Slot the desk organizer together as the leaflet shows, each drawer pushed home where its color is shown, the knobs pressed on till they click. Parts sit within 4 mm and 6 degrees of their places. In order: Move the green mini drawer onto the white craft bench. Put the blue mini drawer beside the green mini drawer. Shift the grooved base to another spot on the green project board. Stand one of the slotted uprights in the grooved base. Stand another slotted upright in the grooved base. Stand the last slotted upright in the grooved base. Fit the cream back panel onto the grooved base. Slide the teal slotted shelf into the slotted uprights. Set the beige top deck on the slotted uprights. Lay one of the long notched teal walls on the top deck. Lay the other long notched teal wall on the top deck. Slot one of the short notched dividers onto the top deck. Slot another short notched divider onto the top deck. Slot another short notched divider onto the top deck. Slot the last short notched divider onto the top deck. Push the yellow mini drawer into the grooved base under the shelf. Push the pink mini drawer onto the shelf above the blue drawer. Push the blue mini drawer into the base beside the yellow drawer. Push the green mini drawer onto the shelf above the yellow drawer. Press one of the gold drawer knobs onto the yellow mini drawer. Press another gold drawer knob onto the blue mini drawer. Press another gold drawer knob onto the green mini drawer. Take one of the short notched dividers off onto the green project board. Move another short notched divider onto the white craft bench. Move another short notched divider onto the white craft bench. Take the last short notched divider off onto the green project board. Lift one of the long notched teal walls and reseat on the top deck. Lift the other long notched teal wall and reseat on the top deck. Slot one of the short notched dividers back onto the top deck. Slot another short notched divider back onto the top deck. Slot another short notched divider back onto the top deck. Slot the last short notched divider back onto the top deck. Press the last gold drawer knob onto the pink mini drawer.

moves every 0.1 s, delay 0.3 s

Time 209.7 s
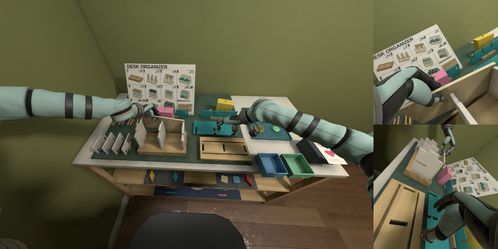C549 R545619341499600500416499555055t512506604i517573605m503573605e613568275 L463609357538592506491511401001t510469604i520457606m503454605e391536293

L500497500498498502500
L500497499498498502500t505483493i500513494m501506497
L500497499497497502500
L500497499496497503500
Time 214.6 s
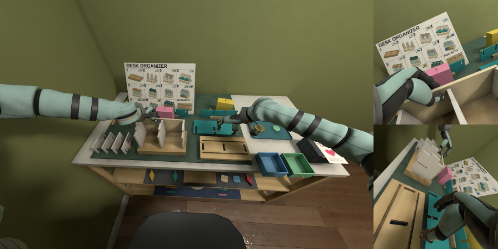C549 R545618341499600500416499555055t512506604i517573605m503573605e613567275 L463612356538592507509504400001t513469604i518456606m502454605e394536296

hold
hold
Lt505482493
L501499499500499499500
hold
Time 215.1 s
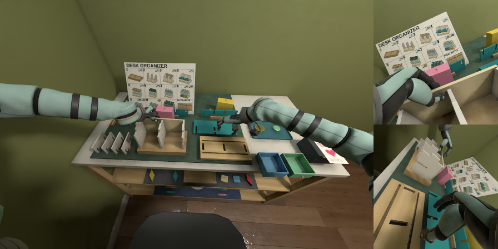C549 R545618341499600500416499555055t512506604i517573605m503573605e613567275 L463612356537593507509504400001t513469604i518456606m502454605e394535296

L501499498
L502499498500500500500
hold
L502499499
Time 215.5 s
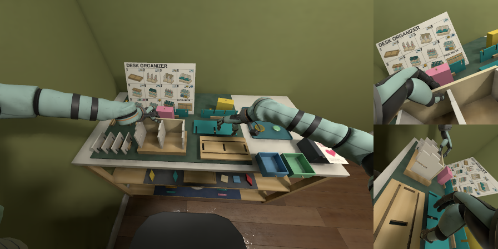C549 R545618341499600500416499555055t512506604i517573605m503573605e613567275 L463612356538592507509504401001t513469604i518456606m502454605e394535296

L502500499
L501500499500500499500
L500500499500500498500
L499500499
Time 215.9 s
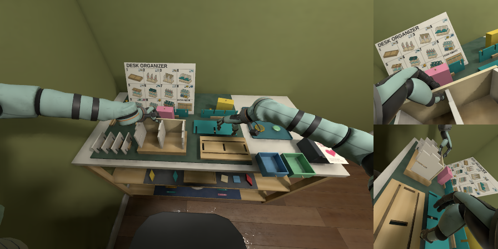C549 R545618341499600500416499555055t512506604i517573605m503573605e613567275 L464612356538592507509504400001t513469604i518456606m502454605e394535296

hold
hold
hold
hold
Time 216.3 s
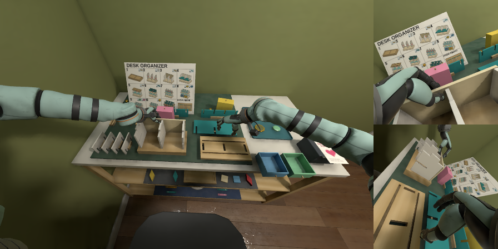C549 R545618341500600500416499555055t512506604i517573605m503573605e613567275 L464613356540592507509504400001t513469604i518456606m502454605e394536296

L500499499500500499500
L499500499500500498500
L499501500499499498500
L498501500
L498501500500500499500
L499501499500500499500t504482493m502508496
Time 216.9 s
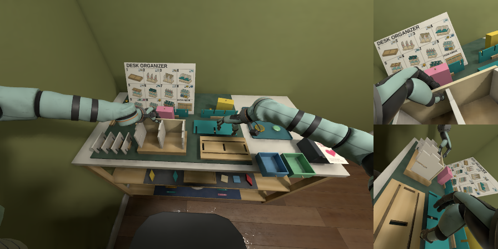C549 R545618341499600500416499555055t512506604i517573605m503573605e613567275 L463613356541591507509504400001t513469604i518456606m502454605e393537295

L499500499500500499500
L500501499
L500502499
hold
